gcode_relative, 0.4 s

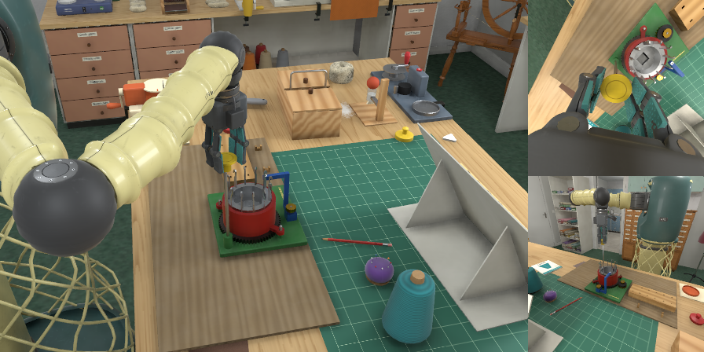R 507 -369 287, -1 0 -100, 97 26 -1, 45. Base. Camera 219 -1276 919, 31 75 -58, 92 -38 0

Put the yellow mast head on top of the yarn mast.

G91 G1 X-1.7 Y1.1 Z-2.6 A0.0 B0.0 C0.0 S34.8
